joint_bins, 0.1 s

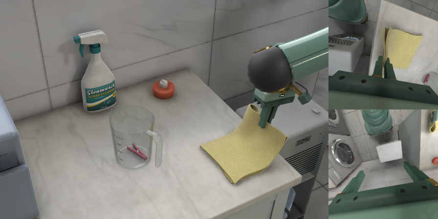R joints 123 12 -99 100 -93 100 -127, 377 6 1205, 0 0 -100, 0 100 0, 110. L joints 35 79 -72 131 75 -91 86, 256 369 888, 0 17 -99, 0 99 17, 7. Torso joints 409. Camera -478 1116 1750, 67 -39 -63, -49 -87 1

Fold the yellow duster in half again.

128 128 128 128 128 128 128 255 127 139 130 125 134 149 107 17 128
